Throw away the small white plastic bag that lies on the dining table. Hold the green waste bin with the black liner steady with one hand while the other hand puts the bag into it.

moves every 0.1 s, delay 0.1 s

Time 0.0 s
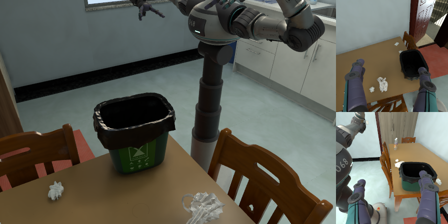C534 R486570524543533416412493452083t500450596i508549597m492549597e484553613 L534539431423552462472526592083t500550596i508451597m492451597e602560441

hold
R500502500 L500502500
R500508500e500508500 L500508500e500508500
R500516500e500517500 L500515500e500516500
R500522500e500522500 L500522500e500522500
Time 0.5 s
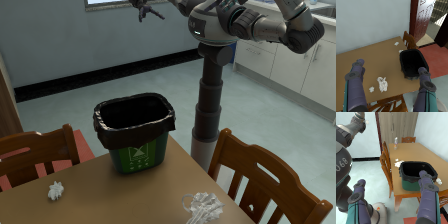C534 R486574524543533416412493452083t500450596i508549597m492549597e484557612 L534543431423552462472526592083t500550596i508451597m492451597e602563441

R500526500e500523500 L500526500e502525500
R500525500e500523500 L500525500e502524500
R500522500e500522500 L501522500e501522500
R500520500e500521500 L501520500e500521500
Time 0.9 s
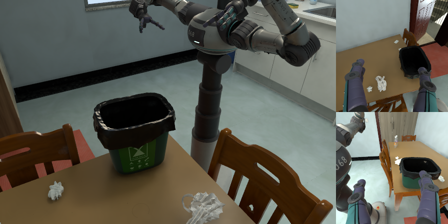C534 R486584523543533416412493453083t500450596i508549597m492549597e484567612 L534554431423552462472526592083t500550596i508451597m492451597e603574442

R500520500e500521500 L500521500e499521500
R500521500e500521500 L500521501e499521500
R500518500e501521500 L500518501e498519500
R501512500e501516500 L500512500e497514499
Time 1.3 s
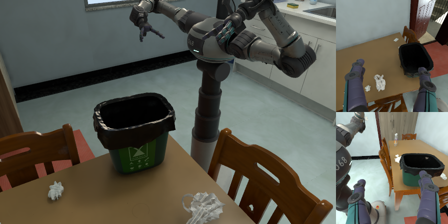C534 R486593523543533416412493452083t500450596i508549597m492549597e484576612 L534563431423552462472526592083t500550596i508451597m492451597e603583441

hold
hold
hold
hold
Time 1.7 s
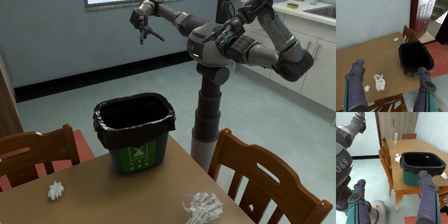C534 R486594523543533416412493452083t500450596i508549597m492549597e484578612 L534564431423552462472526592083t500550596i508451597m492451597e602584441

hold
R499500498500499502500t500502500i500498500m500498500 L501504498501499500500t500497500i500503500m500503500
R499500494501497505500t500506500i500494500m500494500 L502510496501498499500t500495500i500505500m500505500
R499501488502495509500t500509500i500491500m500491500 L503519493502496498500t500495500i500505500m500505500
R499502482502493513500t500510500i500490500m500490500 L505525490503495497500t500496500
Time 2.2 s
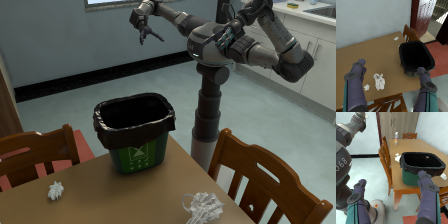C534 R486594522544536418414489450079t500454596i508545597m492545597e483574609 L535567430425553461470525592080t500546596i508455597m492455597e603587442

R498502480503492515500t500510500i500490500m500490500 L506529488504494497500t500492502i500506502m500506502
R498502479503492515500t500508500i500490500m500490500 L506531488505494497500t500501500i500501500m500501500
R498503479503492515500t500506500i500496500m500496500 L506531488504493497500t500499500i500502500m500502500
R498503479503492516500t500505500i500496500m500496500 L505531487504493497500t500492501i500507501m500507501
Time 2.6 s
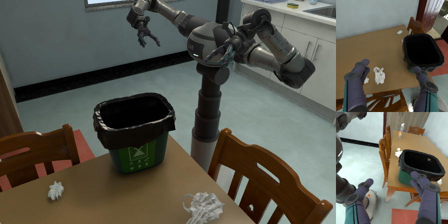C534 R485596513544549425425474439056t500465596i508533597m492533597e479567597 L537580425431559458463521591072t500542597i508459598m492459598e608594444

R498503479502492516500t500502501i500495500m500495500 L505531487504494496500t500500499i500499500m500499500
R498503479502492516500t500495500i500500499m500500499 L505531487504494496500i500498499m500498499
R498503479503492516500t500498500i500500499m500500499 L504531488504494497500
R498504480503492516500t500501499i500500499m500500499 L504531488504493497500
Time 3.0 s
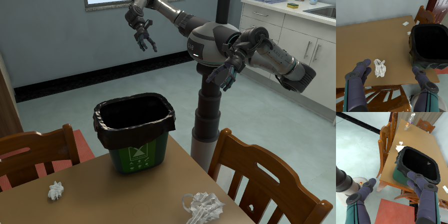C534 R484597504539562432441460430053t500466597i508530597m492530597e478560585 L539594419438565456456518588071t500541596i508459597m492459597e611599446

R498504480503492515500t500513499i500491500m500491500 L504531487504493497500
R498504480503492515500t500502499i500500501m500500501 L504531487505494497500
R498505480503492516500t500500499 L503532487505494497500
R498505480503492516500t500496500i500504500m500504500 L503532487504493497500
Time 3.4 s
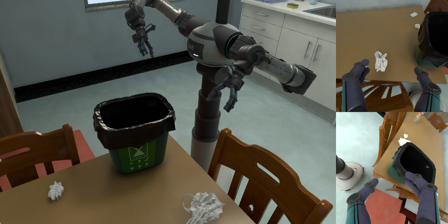C534 R483599495531574440461452421044t500472596i508527597m492527597e480556573 L541608413445571455448514584073t500543596i508458597m492458597e613601448

R498506480503491516500 L503531487504493496500
R498507480503491515500 L502531487504494496500
R497507480502492515500 L501531487504494497500
R497507481502492516500 L501530487504494497500
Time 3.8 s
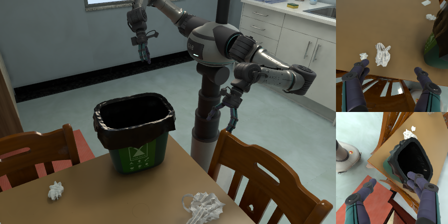C534 R482603486520582447484449416050t500469596i508530597m492530597e483555561 L542622407454576454441512579073t500543596i508458597m492458597e612600448

R498508482503492516500 L501531487504493497500
R497509482503492516500 L500531487504493497500
R497511482503492516500 L499531486504494497500
R497512483503492515500 L498531486504494497500
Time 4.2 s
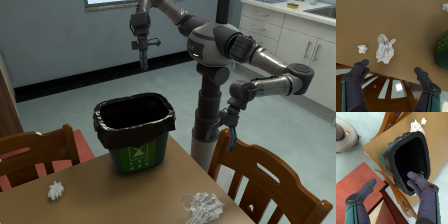C534 R480606478506587452507451413050t500469596i508530597m492530597e487555550 L542635402462581455433510574073t500543596i508458597m492458597e608598444

R497513485503492515500 L497530486504493497500
R496514486502492515500 L496529487504494497500
R497514489502492514500 L495527488504495497500
R497512492502494512500 L495523489503495497500
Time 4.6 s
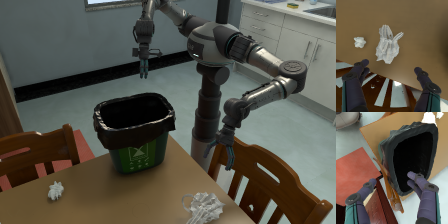C534 R479612471491589455528459413050t500469596i508530597m492530597e491556542 L541649396470585457427509568073t500543596i508458597m492458597e598593439

R498509495502496509500 L496516493502496498500
R499506497501497506500 L497509496501498499500
L499504498
hold
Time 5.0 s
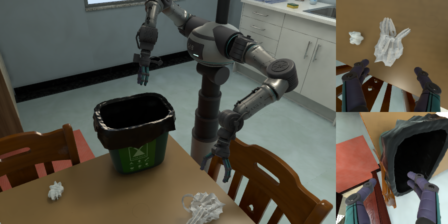C534 R478616469483588456538464415050t500469596i508530597m492530597e493557539 L540655393474587458424509565073t500543596i508458597m492458597e592592437

R500500501
hold
R499501500 L499500500
R498505499 L498506497
R497510497 L497513493
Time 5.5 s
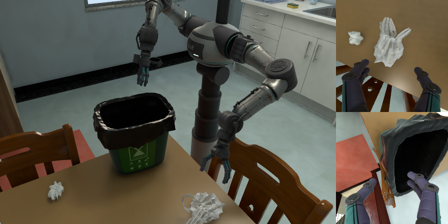C534 R478617469483588456538464414050t500469596i508530597m492530597e493558539 L539656392474587458424509565073t500543596i508458597m492458597e591592437

R495516494 L495521490
R495520493 L493528487t500497500i500502500m500502500
R494522492 L492530485500499500500t500494500i500505500m500505500
R494522492 L491529486i500505500m500505500
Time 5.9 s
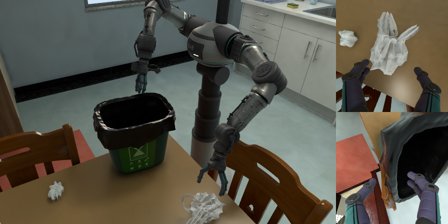C534 R475625466484588456538464414050t500469596i508530597m492530597e492564534 L536668386475587458424509564069t500540596i508460597m492460597e579596435

R495520493 L492525488500500500500i500505500m500505500
R496517495t500502500i500498500m500498500 L494521489t500497500i500506500m500506500
R497511496t500506500i500495500m500495500 L496515492t500494500i500505500m500505500
R498506498t500505500 L498509496t500491500i500505500m500505500
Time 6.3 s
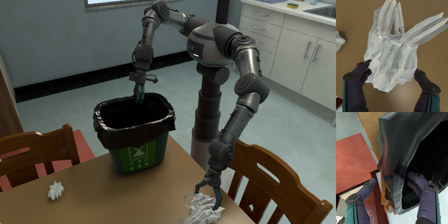C534 R473633463483588456538464414046t500471596i508529597m492529597e491570531 L534677382475587458424509564057t500535596i508466597m492466597e570606436

R500503499t500504500i500495500m500495500 L499504499i500505500m500505500
Rt500504500i500495500m500495500 Lt500499500i500505500m500505500
Rt500507499i500495500m500495500 Lt500501500
Rt500501500i500499500m500499500 Lt500499500i500504500m500504500
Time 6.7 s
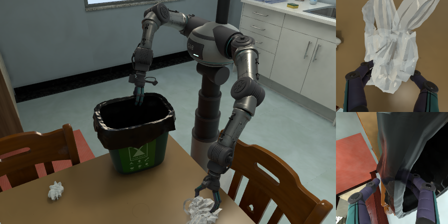C534 R473634463483588456538464414035t500476596i508523597m492523597e491571531 L533678381474587458424509564047t500530596i508472597m492472597e569608437

Rt500502500i500497500m500497500 Li500505500m500505500
Rt500504500i500495500m500495500 Lt500496500i500505500m500505500
Lt500496500i500505500m500505500
Rt500505500i500495500m500495500 Lt500495500i500505500m500505500
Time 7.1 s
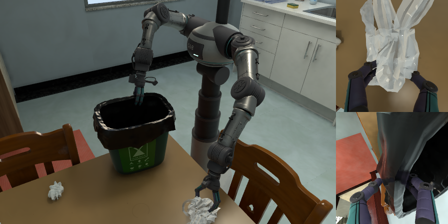C534 R473634463483588456538464414027t500480596i508519597m492519597e491571531 L533678381475587458424509564039t500527596i508477597m492477597e569608437

Rt500505500i500495500m500495500 Lt500495500i500505500m500505500
Rt500505500i500495500m500495500 Lt500495500i500505500m500505500
Rt500505500i500495500m500495500 Lt500495500i500505500m500505500
Rt500505500i500495500m500495500 Lt500495500i500505500m500505500
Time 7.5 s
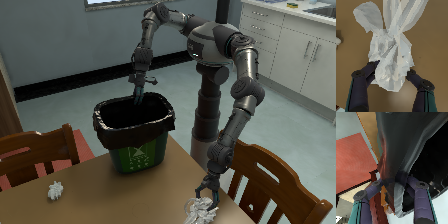C534 R473634463483588456538464414016t500486596i508513597m492513597e491571531 L533678381475587458424509564028t500521596i508482597m492482597e569608437

Rt500505500i500495500m500495500 Lt500495500i500505500m500505500
Rt500505500i500495500m500495500 Lt500495500i500505500m500505500
Rt500505500i500495500m500495500 Lt500495500i500505500m500505500
Rt500505500i500495500m500495500 Lt500495500i500505500m500505500
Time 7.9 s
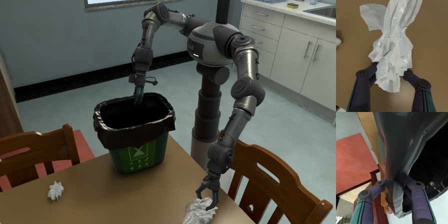C534 R473634463483588456538464414004t500492596i508508597m492508597e491571531 L533678381475587458424509564017t500516596i508488597m492487597e569608437

Rt500505500i500495500m500495500 Lt500495500i500505500m500505500
Rt500505500i500494500m500494500 Lt500495500i500505500m500505500
Rt500506499i500493499m500493499 Lt500495500i500505500m500505500
Rt500502499i500491499m500491499 Lt500495500i500505500m500505500
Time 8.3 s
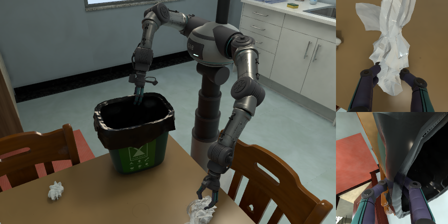C534 R473633463483588456538464414002t500493598i508507599m492507599e491571531 L533678381475587458424509564006t500510596i508493597m492493597e569608437

Rt500508496i500491496m500491496 Lt500495500i500505500m500505500
Rt500518490i500484491m500484491 Lt500494500i500506500m500506500
Rt500526483i500478486m500478486 Lt500494500i500506500m500506500
Rt500527481i500477485m500476485 L500496500t500493499i500507499m500507499
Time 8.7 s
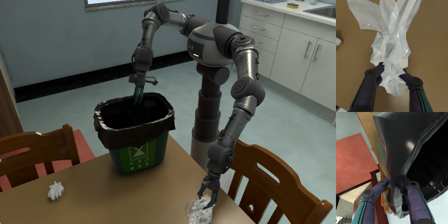C534 R473633463483588456538464414001t500493597i508506599m492506599e491571531 L533678381475587458424509564000t500507598i508497598m492496598e569608437

L500489500t500495498i500504498m500504498
L500477501t500485492i500512494m500512494
L499464502500501500500t500476485i500519489m500519489
L497455503500504499500t500472480i500524485m500523486e522472496
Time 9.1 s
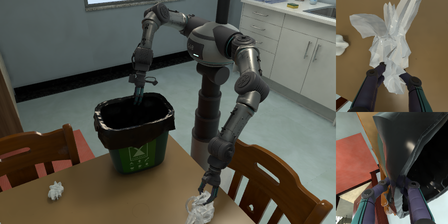C534 R473633463483588456538464414001t500494597i508506599m492506599e491571531 L533669382474587458424509565000t500506597i508497598m492498598e572599435

L495451505501507499500i500523485
L494450507501509499500i500521486
L492450509501510498500t500476482
L489451511501510498500
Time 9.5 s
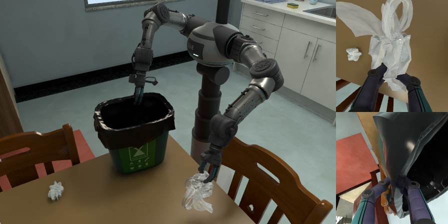C534 R473633463483588456538464414001t500494597i508506599m492506599e491571531 L530647384471588463433510574000t500503596i508500597m492499598e582589435

L487452513501510499500
L485454515500510499500
L482456518500509498500
L479459521501509498500
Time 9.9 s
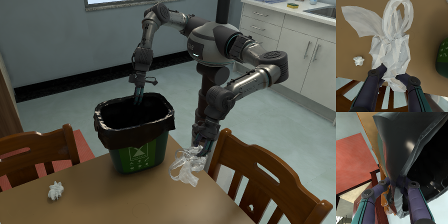C534 R473633463483588456538464414001t500494597i508506599m492506599e491571531 L524627391468589467445511583000t500503596i508500597m492499598e583583436

L477462524501510499500
L474466526501510499500e487487502
L471471529501510498500e482488502
L471477530501509498500
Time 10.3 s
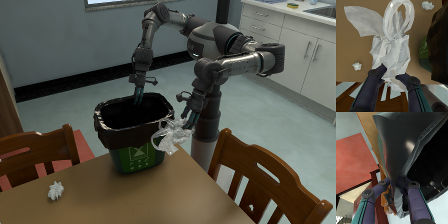C534 R473633463483588456538464414001t500494597i508506599m492506599e491571531 L512612402466590474458510590000t500503596i508500597m492499598e578576437

L473483528500508499500
L478489522500506500500
L485494515501504500500
L492497509
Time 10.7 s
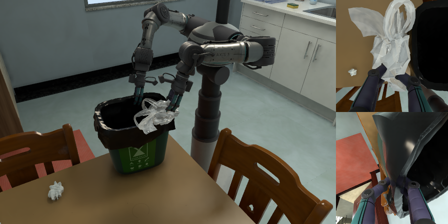C534 R473633463483588456538464414001t500494597i508506599m492506599e491571531 L503607412465591478467510594000t500503596i508500597m492499598e571572438

L497499503500501500500
hold
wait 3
L500500501
L495499506500502499500
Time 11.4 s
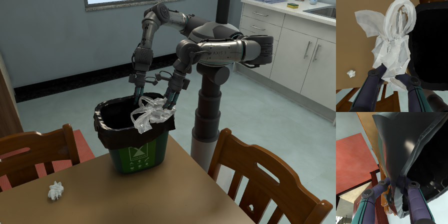C534 R473633463483588456538464414001t500494597i508506599m492506599e491571531 L502607413464591478468510594000t500503596i508500597m492499598e570572439

L489498512500505499500
L479498521500510498500
L471497530501513498500
L466497536501515498500e470497509
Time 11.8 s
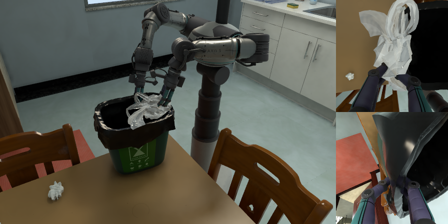C534 R473633463483588456538465414001t500494597i508506599m492506599e491571531 L495606420464592482478511597000t500503596i508500597m492499598e563570441

L465500537501516497500e467500511
L467509534501517497500e468504511
L471520529501516498500
L481534519501511499500
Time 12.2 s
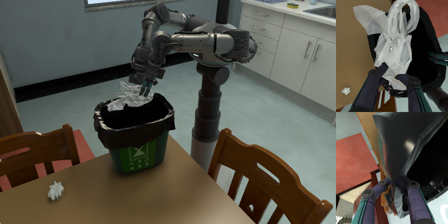C534 R473633463483588456538464414001t500494597i508506599m492506599e491571531 L480609435465593492502509600000t500503596i508500597m492499598e549571445

L492546509500506499500m500521486
L498551503
L500552501500501500500e496525495
L500551500
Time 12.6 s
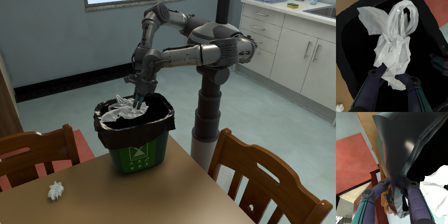C534 R473633463483588456538464414001t500494597i508506599m492506599e491571531 L477629439466594495511509599000t500503596i508501597m492499598e546580444

L501548500
L501541500
L501533500t500477483i500519487
L500523500t500487491i500508494m500510493
